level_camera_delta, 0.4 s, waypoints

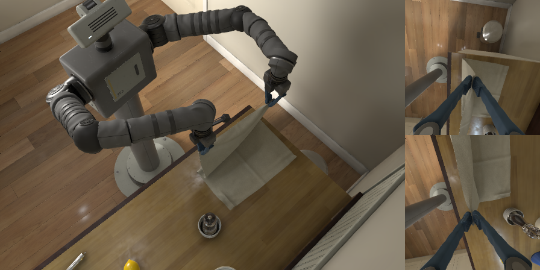R -10 1096 519, 1 100 0, 61 -1 -79, 2. L 266 1096 732, 1 100 0, 61 -1 -79, 2. Camera 1315, -1 88 47, 100 1 0

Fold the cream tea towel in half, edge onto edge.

R491498512501500501499 L491498512501500501499
